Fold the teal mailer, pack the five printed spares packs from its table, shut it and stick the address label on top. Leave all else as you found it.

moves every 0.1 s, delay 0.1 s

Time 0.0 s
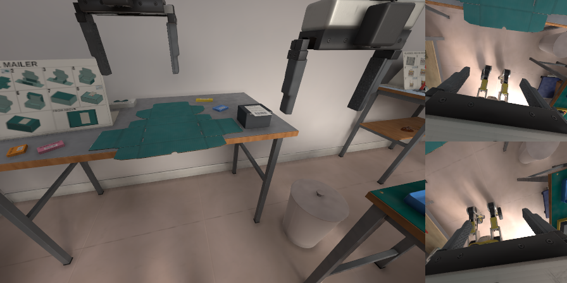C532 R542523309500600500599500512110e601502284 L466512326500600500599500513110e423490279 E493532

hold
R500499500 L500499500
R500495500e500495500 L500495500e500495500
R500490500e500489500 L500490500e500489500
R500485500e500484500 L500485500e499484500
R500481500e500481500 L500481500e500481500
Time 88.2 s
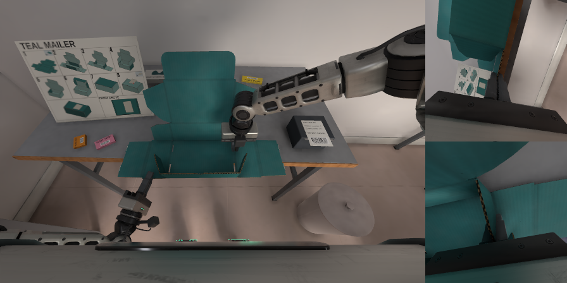C556 R519627325500600503600500503002e576531306 L445630303523500597500600500002e387574247 E500556

R502505500513500499500
R502505500510500500500
R501504501507501500500
R501502501504501499500
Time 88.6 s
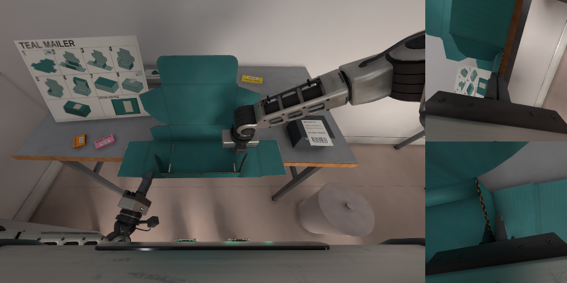C556 R520628325499598519600500503002e578532305 L445629303523500597500600500002e386574247 E500556

R501501501502501499500
hold
R502500501
hold
R501501501
R501503502
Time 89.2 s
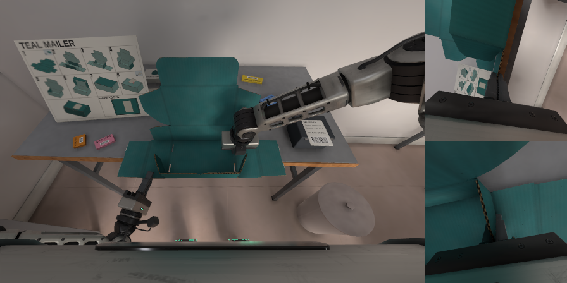C556 R520629325499598521600500503002e578533305 L445629303523500597500600500002e387574247 E500556

R501504502
R502505502
hold
R502504502
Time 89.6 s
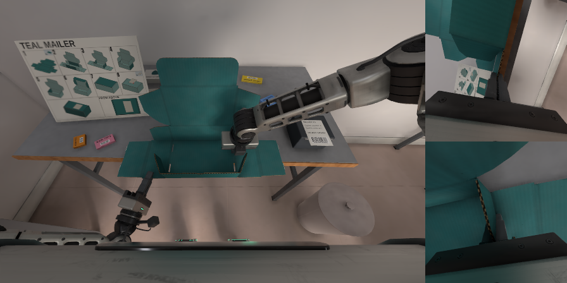C556 R519629325499598521600500503002e578533305 L445629304523500597500600500002e387574247 E500556

hold
hold
L499500500500500500526
hold
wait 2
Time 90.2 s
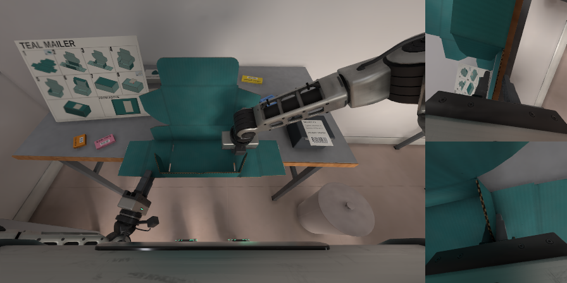C556 R520629326499598521600500503002e578533305 L444629303523500597500600500028e387574247 E500556

L500500497500502500500
L498500491500504500500
L495500482499507499500
L493500475499511499505
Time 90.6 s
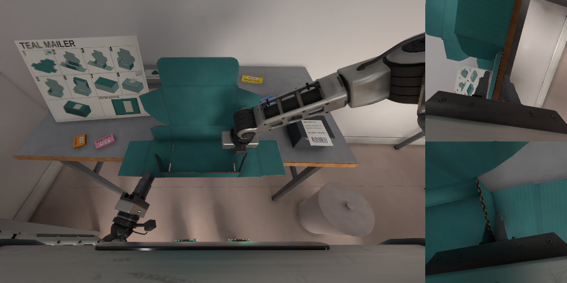C556 R520629326499598521600500503002e578533305 L444629301527500596500600500028e386573246 E500556

L493498477496510498500
L494495485491506496495
L495492494487503494493
L495491499484501494500
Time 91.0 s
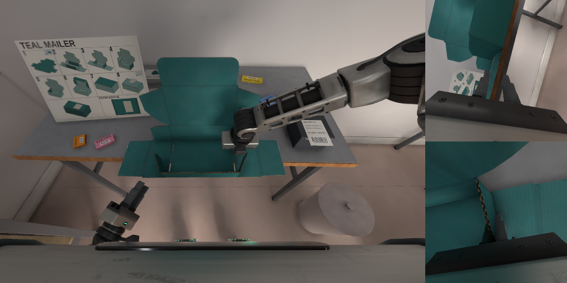C556 R520629326499598521600500503002e578533306 L441628292538507592504599490026e380566244 E500556

L496490501483500494500
L496490501483500493500
L496490501483500493496
L496491502483500493500
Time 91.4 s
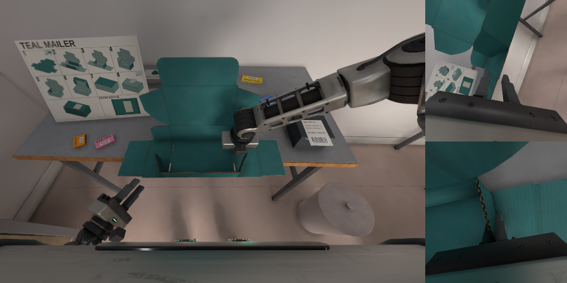C556 R519629326499598521600500503002e578533306 L439624292540526588514593466022e374554242 E500556

L497491502483500493500
L497491503484499493500
L498493506484498493496
L498496511484496492500
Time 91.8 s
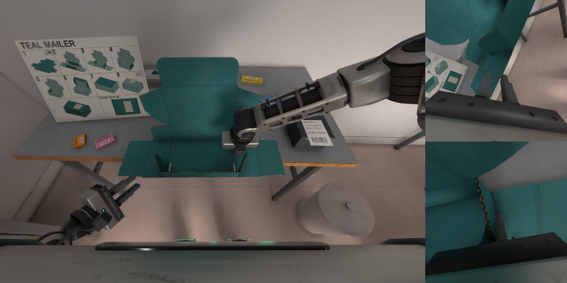C556 R519629326499598521600500503002e578533306 L438620293542543580523580445018e370542239 E500556

L498498514485495492497
L498498515485494492500
L498498515485494492500
L498498515485494492500
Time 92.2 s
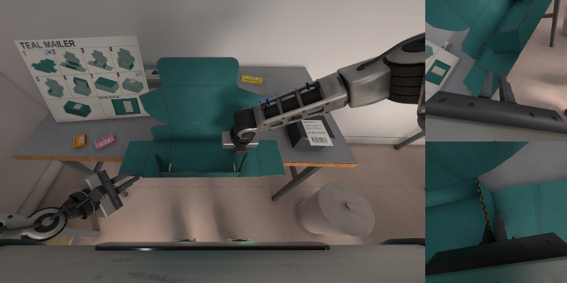C556 R520629326499598521600500503002e578533305 L437619299542555572537562431015e370536238 E500556

L498499515485494492496
L498499516485493492500
L498499515486494492500
L499499513487495493500
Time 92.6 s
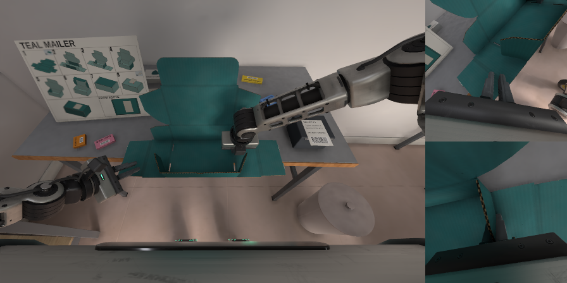C556 R520629326499598521600500503002e578533305 L436618305543565563550541424011e369534239 E500556

L498500512488495493500
L499500511489495494500
L499499511490495494503
L499499510490496495496e500497511
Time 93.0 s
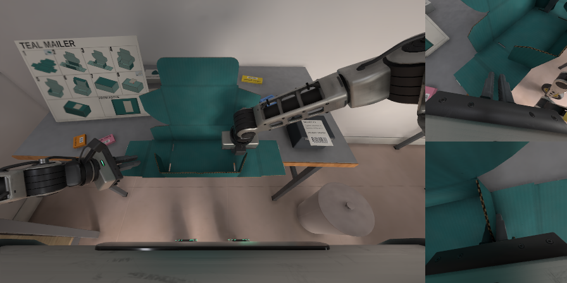C556 R520629326499598521600500503002e578533305 L435618310546570555559522422011e370534241 E500556

L499500510489496494500
L499499511489495494500
R501505501 L499500511488495494497
L498499513487495494500
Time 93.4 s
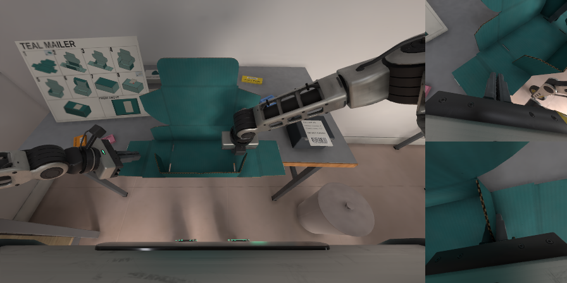C556 R520629326499598521600500503002e578533305 L435618315549574547565505424000e370534245 E500556

L498498515487495492500
R501504501 L499498515486494492500
L499498515485493491500
L500499515485493491500
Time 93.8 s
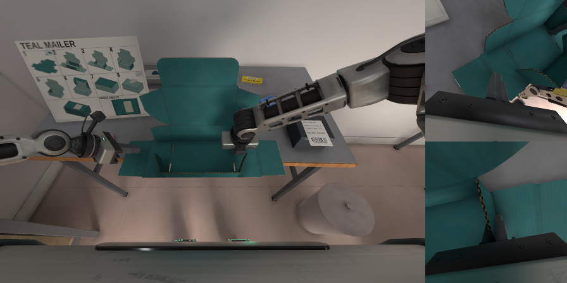C556 R520629326499598521600500503002e578533305 L434617321553577536571483431000e371533251 E500556

L500501514485494491500
L501501514485494491500e507503520
L501501515485493491500
L500502515485493492500
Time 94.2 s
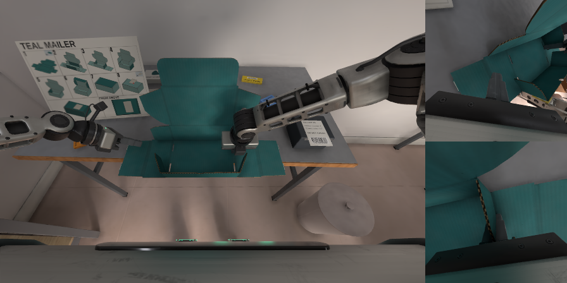C556 R520629326499598521600500503002e578534305 L434617326561575524572459444000e373535259 E500556

L500502515485494492500
L501502515485494491500
L501501515485493491500
L501501515485493492500
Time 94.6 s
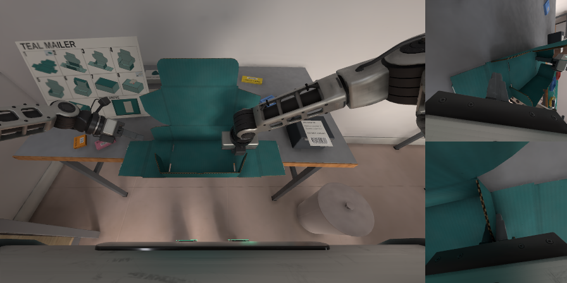C556 R520629326499598521600500503002e578534305 L434618333569571514570439463000e377538267 E500556

L501501515486494492500
L501501515486494491500e513516515
L501502514485493491500
L503502513486493492500e515519513
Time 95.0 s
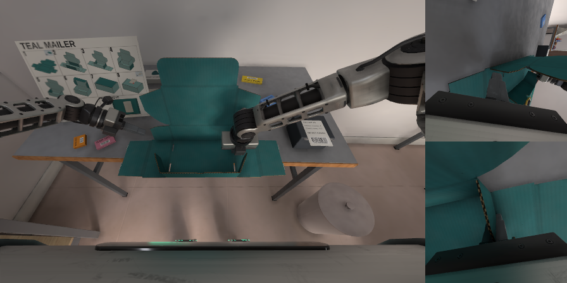C556 R519629326499598521600500503002e578533305 L434618339577564506564425484000e383543275 E500556

L506502513488495493500
L514505508491496495500e514518508
L523507505495498498500e509517502
L524506502
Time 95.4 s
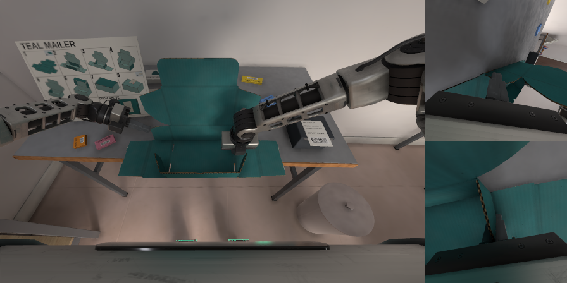C556 R520629326499598521600500503002e578534305 L439620343582557502557418501000e389551280 E500556

L520503502500500500500e504509499
L512501501
L504502500
hold
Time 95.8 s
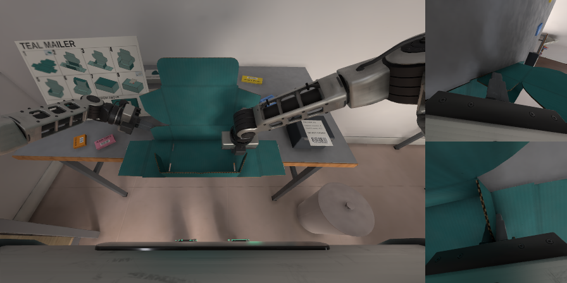C556 R519629326499598521600500503002e578533305 L446620344582557502557418501000e391555280 E500556

hold
L500500493
L500500486
L499500486
L499499489
